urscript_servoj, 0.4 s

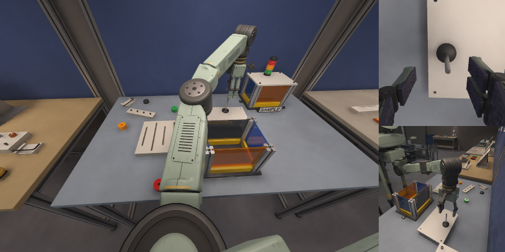R joints 16 105 79 38 89 108 47, 767 -398 157, 1 0 -100, -97 24 -1, 62. Torso joints 618. Base. Camera 235 -22 500, 69 -19 -70, -27 -96 0
servoj([0.2874, 1.8374, 1.3821, 0.6717, 1.5542, 1.8862, 0.8247])
rq_move(123)
set_torso([0.618])
set_base([0.000, 0.000, 0.0000])

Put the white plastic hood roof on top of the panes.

servoj([0.1741, 1.7237, 1.3995, 0.9060, 1.5621, 1.7910, 0.7350])
